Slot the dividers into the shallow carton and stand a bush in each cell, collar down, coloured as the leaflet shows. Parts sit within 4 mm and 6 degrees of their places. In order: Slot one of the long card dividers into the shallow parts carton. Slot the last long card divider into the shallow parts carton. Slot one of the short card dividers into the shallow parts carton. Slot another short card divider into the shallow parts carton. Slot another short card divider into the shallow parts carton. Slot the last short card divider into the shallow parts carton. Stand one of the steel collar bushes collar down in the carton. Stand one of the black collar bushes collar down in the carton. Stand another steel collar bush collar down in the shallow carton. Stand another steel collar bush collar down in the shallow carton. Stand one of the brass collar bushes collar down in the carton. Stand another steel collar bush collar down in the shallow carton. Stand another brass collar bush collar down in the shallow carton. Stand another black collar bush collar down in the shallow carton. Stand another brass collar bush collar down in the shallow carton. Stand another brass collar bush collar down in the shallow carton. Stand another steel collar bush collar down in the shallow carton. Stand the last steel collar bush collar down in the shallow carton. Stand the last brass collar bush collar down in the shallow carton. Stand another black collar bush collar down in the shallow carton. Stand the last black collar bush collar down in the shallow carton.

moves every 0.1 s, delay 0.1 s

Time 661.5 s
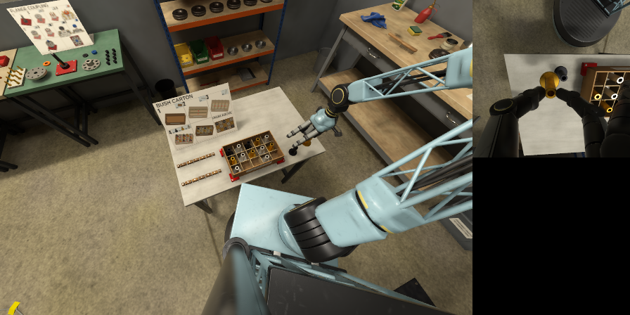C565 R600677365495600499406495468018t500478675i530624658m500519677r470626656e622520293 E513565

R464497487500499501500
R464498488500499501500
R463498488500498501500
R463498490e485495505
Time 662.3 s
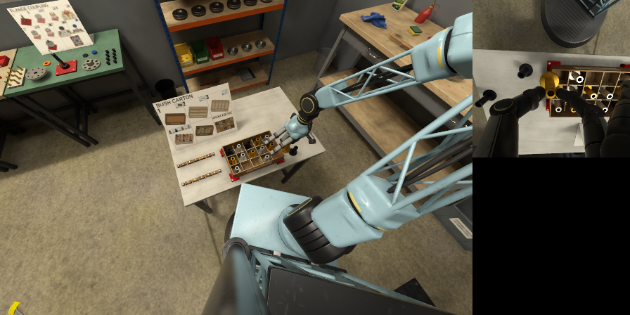C565 R567676355495600498407495463018t500478675i530624658m500519677r470626656e605514297 E513565

R464499488500499501500
R463500488500498500500
R463501487
R463501487500498501500
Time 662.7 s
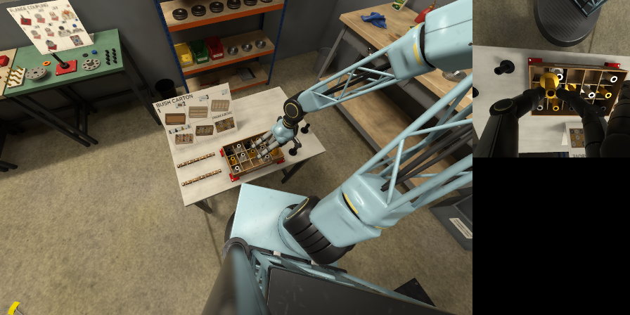C565 R551676350495600498408495462018t500478675i530624658m500519677r470626656e595511301 E513565

R463501488
R463502488499498501500
R462502487
R463501486500498501500
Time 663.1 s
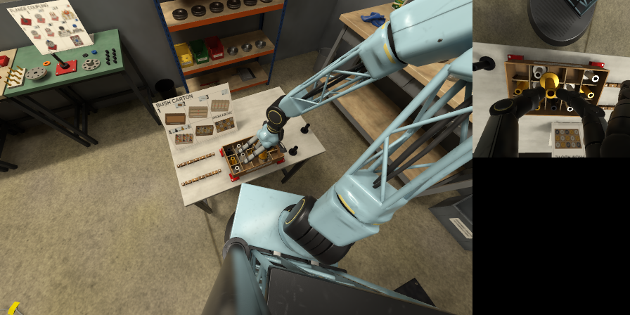C565 R535677345495600497409494459018t500478675i530624658m500519677r470626656e586511306 E513565

R464502486500497501500
R467507488500497500500
R477518493e487513530
R488527496e496521539
